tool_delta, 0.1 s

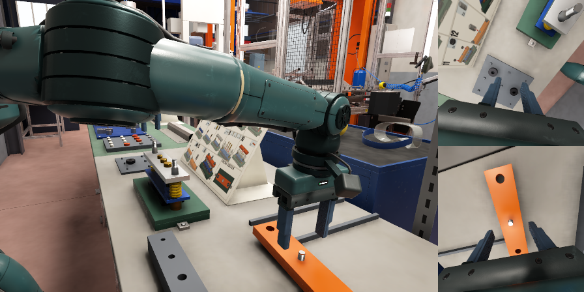R 146 262 420, -2 100 7, -91 1 -41, 70. L -225 180 924, 0 100 0, -75 0 -66, 40. Base. Camera 337, 0 25 97, 100 -1 0

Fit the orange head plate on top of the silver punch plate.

R500499503 L500500500 B500500500
